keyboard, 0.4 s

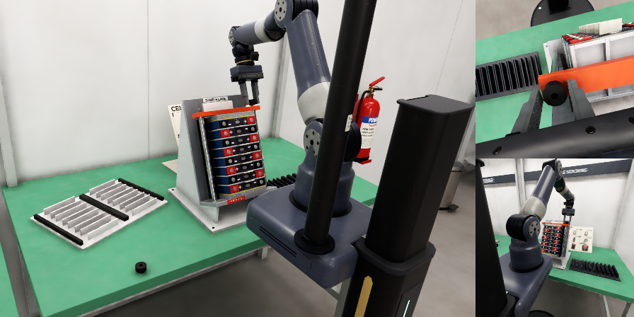R 77 350 1322, 24 91 -34, -78 -3 -63, 37. Base. Camera 704, 3 40 92, 100 -8 0

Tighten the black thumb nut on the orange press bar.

> r2 w1 k4 q16 j6
